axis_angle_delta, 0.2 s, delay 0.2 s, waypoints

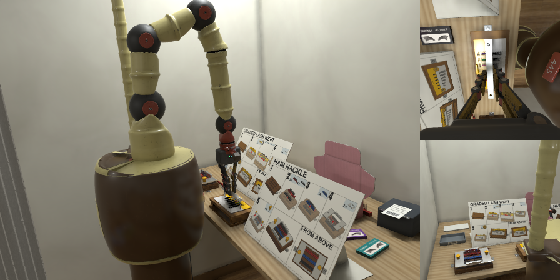R 327 51 109, 0 1 -100, -98 -22 0, 15. Base. Camera 31 -1217 662, 17 95 -25, 98 -20 -9

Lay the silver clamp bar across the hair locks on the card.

position: 0.1 0.0 -0.2; gripper: 0.0
base: 0.0 0.0 0.0
